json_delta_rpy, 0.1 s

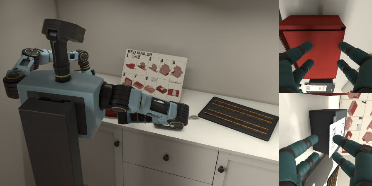R 448 -209 76, 88 -4 -47, 47 -2 88, 24, tips 19 -20 131, 19 20 131, -19 20 131, -19 -20 131. L 577 82 126, 0 -24 -97, 100 1 0, 44, tips 19 30 131, 19 -30 131, -19 -30 131, -19 30 131. Base. Camera -941 -511 1056, 84 16 -51, 20 -98 1

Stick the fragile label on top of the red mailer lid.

{"right": {"position": {"x": 8.2, "y": 0.4, "z": 0.4}}}
